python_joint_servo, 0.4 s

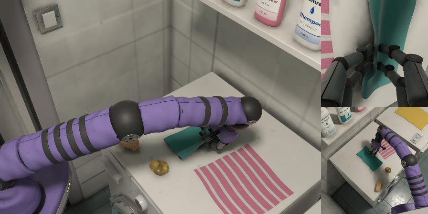R joints -13 64 20 46 7 83 -115, 607 306 37, -34 31 -89, -65 60 46, 4, tips 18 -6 147, 18 14 147, -18 9 148, -18 -10 147. Torso joints 491. Camera 571 -466 941, -12 70 -71, 99 15 -2
arm.servo_j([-0.221, 1.110, 0.344, 0.799, 0.129, 1.455, -2.012])
arm.gripper.move(0.004)
arm.move_thumb(0.018, -0.006, 0.147)
arm.move_index(0.018, 0.014, 0.147)
arm.move_middle(-0.018, 0.009, 0.148)
arm.move_ring(-0.018, -0.010, 0.147)
torso.move(0.491)

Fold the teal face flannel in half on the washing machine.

arm.servo_j([-0.213, 1.143, 0.348, 0.747, 0.136, 1.493, -2.021])
arm.gripper.move(0.000)
arm.move_thumb(0.018, 0.004, 0.142)
arm.move_index(0.018, -0.002, 0.141)
arm.move_middle(-0.018, -0.008, 0.140)
arm.move_ring(-0.018, 0.006, 0.140)
